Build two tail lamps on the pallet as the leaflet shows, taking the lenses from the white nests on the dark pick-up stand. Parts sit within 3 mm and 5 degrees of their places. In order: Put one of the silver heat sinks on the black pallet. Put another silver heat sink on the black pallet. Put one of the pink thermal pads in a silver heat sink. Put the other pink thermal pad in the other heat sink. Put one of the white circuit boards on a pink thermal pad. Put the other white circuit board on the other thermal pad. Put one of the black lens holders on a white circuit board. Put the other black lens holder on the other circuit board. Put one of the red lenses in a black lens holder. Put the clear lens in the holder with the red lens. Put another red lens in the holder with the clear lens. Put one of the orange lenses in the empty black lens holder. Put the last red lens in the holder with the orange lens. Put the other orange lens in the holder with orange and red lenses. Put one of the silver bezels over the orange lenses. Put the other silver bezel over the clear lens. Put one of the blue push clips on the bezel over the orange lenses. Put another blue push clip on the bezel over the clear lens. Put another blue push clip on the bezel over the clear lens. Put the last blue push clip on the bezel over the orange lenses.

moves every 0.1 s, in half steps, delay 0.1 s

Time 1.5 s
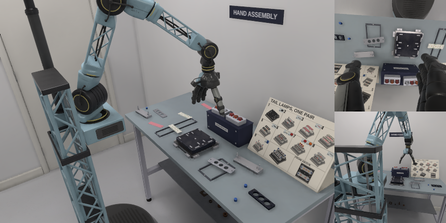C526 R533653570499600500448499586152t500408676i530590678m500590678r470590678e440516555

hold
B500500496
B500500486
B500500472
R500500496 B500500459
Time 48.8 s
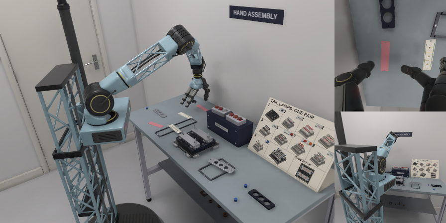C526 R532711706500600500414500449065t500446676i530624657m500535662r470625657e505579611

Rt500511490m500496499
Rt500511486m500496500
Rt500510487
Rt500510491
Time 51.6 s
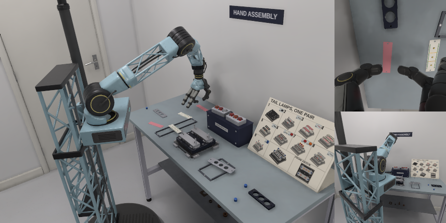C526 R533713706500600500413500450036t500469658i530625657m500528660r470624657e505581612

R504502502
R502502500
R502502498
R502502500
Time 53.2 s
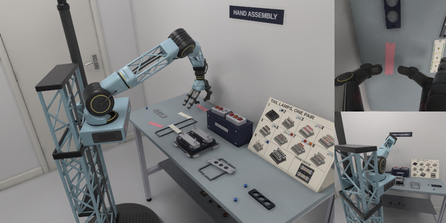C526 R536715707500600500412500452036t500469658i530625657m500528660r470624657e506584614

R502502500
hold
R500502500
hold
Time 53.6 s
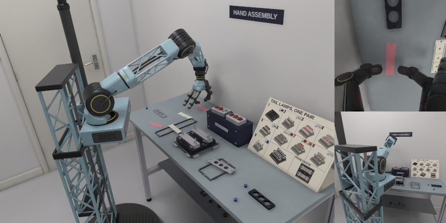C526 R536716708500600500412500452036t500469658i530625657m500528660r470624657e506584614

hold
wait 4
R500506500
R500516500
R498530500e508522502
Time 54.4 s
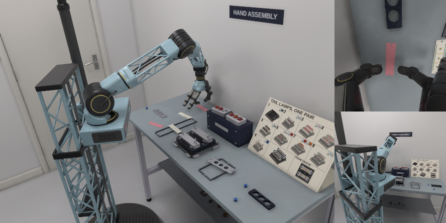C526 R536717708500600500412500452036t500469658i530625657m500528660r470624657e506584614

R498540500500502500500
R500538500
R498532502
R498520502
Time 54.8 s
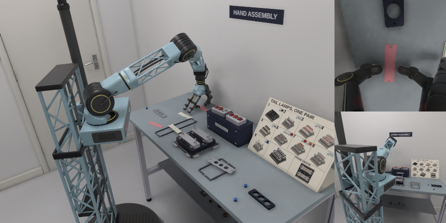C526 R536725708500600500412500452036t500469658i530625657m500528660r470625657e508590615

R500510500
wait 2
R500502500t500503500m500497500
Rt500505500m500495500
hold
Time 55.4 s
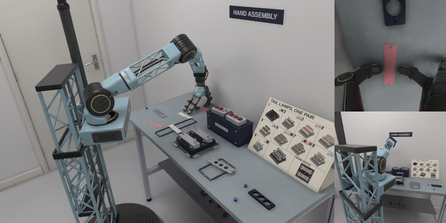C526 R535727708500600500412500453035t500469658i530625657m500528660r470625657e508591616

Rt500504500m500496501
Rm500496501
R500502498t500503500m500495500
Rt500503500m500495500
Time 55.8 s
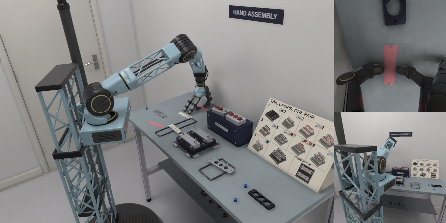C526 R535727708500600500412500452025t500474658i530625657m500522660r470625657e508591616

Rt500504500m500495500
Rt500500499i500499501m500498499r500499501
Rt500501498i500495504m500496498r500494505
R500502500i500492507r500493506
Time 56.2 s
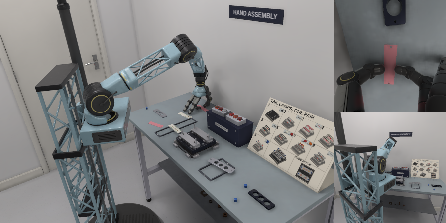C526 R535727708500600500412500452022t500475658i530625657m500520660r470624657e508591616

R500498500t500503499i500493506m500495498r500492506
R500490500i500492506r500492506
R500478500
R500466500i500494505r500492505
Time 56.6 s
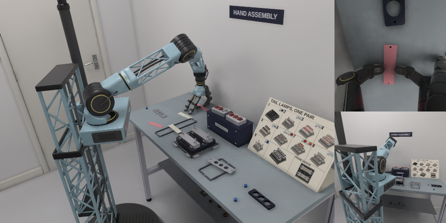C526 R535726708500600500412500453022t500474658i530616665m500520660r470615664e508591616

R500456500i500493505r500492505
R500458500
R500470498i500498501r500495503
R500484498i500499500r500495503
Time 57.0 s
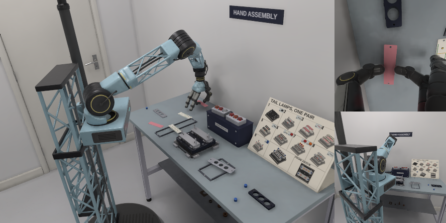C526 R535717708500600500412500453022t500474658i530608670m500520660r470607669e507586614

R500494500i500499501
Ri500496502
hold
Ri500499500r500499501
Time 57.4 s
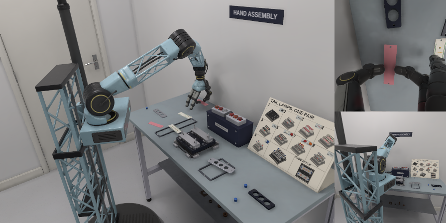C526 R536716708500600500412500453022t500474658i530607670m500520660r470603672e506584614

R498496494i500499500m500496499r500501500
R495492486i500501499r500502499
R487486471t500502499i500502499r500504498
R483476451i500505497m500497499r500505497
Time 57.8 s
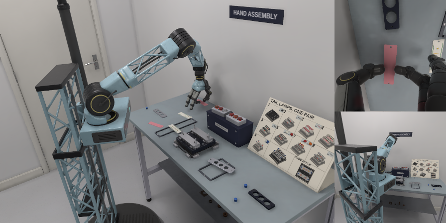C526 R535715706500600500412500452022t500475658i530605671m500520660r470604671e506583613

R475468433500498500500i500505497r500505497
R470464416i500505497r500505497
R469462408r500504497e490436425
R471462404i500503498r500504497
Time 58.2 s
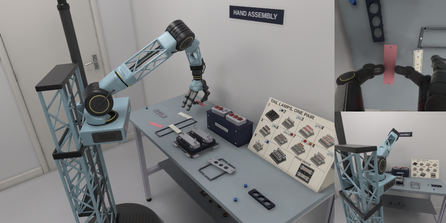C526 R530708690501600500412501452022t500475658i530611668m500520661r470610668e505571602

R475464403i500502498
R475466403498498502500i500502498
R477466403r500502499
R481466401i500502499
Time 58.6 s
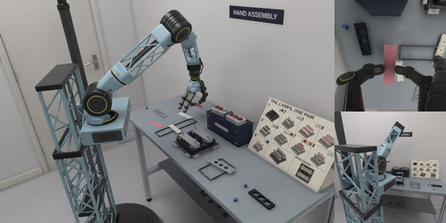C526 R524701670501600500413501451022t500475658i530613666m500520661r470613666e500557586

R485468399
R487474397500498502500
R489482397
R491488395
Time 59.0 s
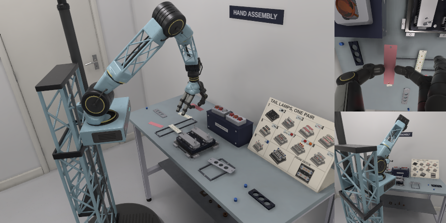C526 R521694648501600501413501450022t500475658i530615665m500520661r470615665e494546570

R495494396498500502500
R498496394
R500498394
R504498392498498500500
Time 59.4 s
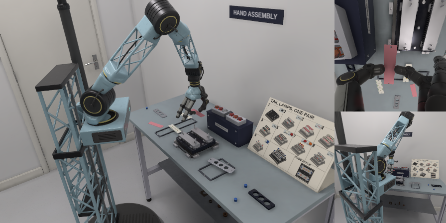C526 R521693625500600500413500450022t500475658i530615665m500520661r470615665e487539555

R505504398e476494431
R507510408e483502437
R506522426500500502500e494506458
R507536450e511514479
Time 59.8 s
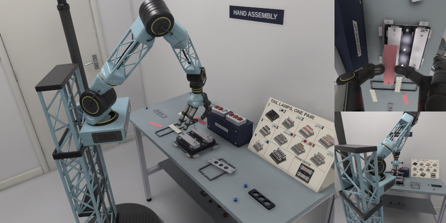C526 R522694606500600500414500449022t500475658i530615665m500520661r470615665e482537541

R503548472
R501550488
R500542496
R500528500
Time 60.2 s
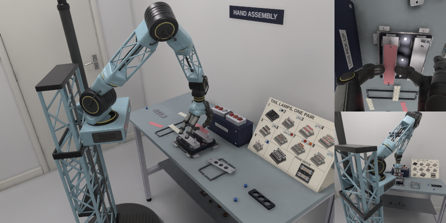C526 R523704599499600501414500449022t500475658i530615665m500520661r470615665e486542538

R500514500
hold
hold
R500500502
hold
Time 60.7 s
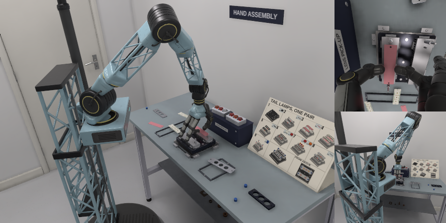C526 R523707599500600500414500449022t500475658i530615665m500520661r470615665e488544540

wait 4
R500500500
R500502500
R500504500
R500506500
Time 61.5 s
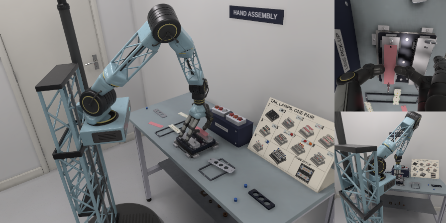C526 R523707599500600500414500449022t500475658i530615665m500520661r470615665e489544540

R500508500
R500508500
R500508500
R500508500
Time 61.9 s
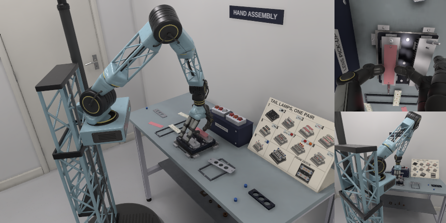C526 R523709599500600500414500449022t500475658i530615665m500520661r470615665e490545540

R500508500
R500506498
hold
hold
